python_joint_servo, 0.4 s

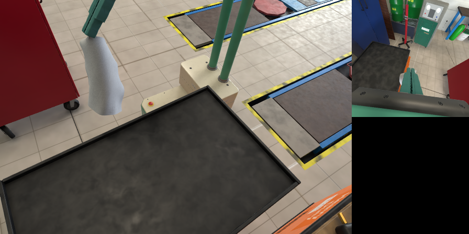R joints 0 115 -71 123 82 -108 110, 426 397 1257, 66 12 -75, 18 -98 0, 2. Camera 506 899 1583, -33 -48 -81, -87 50 6
arm.servo_j([0.006, 1.999, -1.243, 2.143, 1.426, -1.892, 1.917])
arm.gripper.move(0.002)

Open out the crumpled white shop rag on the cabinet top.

arm.servo_j([0.004, 2.000, -1.242, 2.142, 1.427, -1.893, 1.917])
arm.gripper.move(0.003)
